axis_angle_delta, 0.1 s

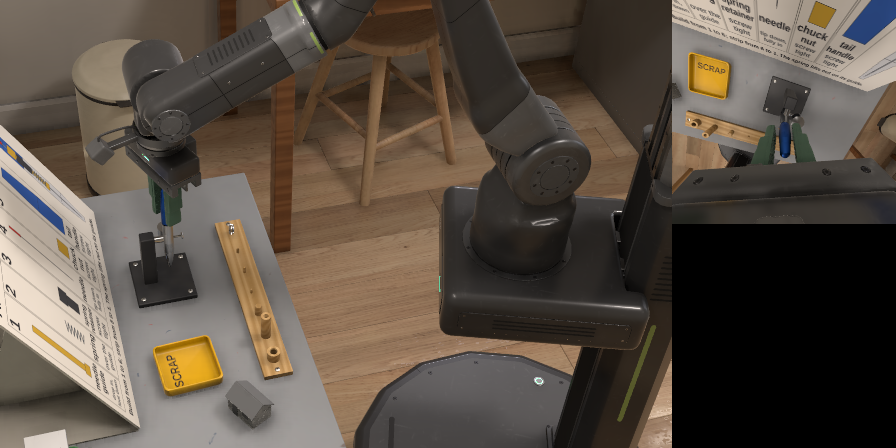R 567 122 940, 0 0 -100, 70 -72 0, 22. Camera 308 1238 1991, 2 -73 -69, -100 -7 5

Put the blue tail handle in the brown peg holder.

position: 0.0 0.0 0.0; rotation: 0.00 0.00 -1.00 26.5
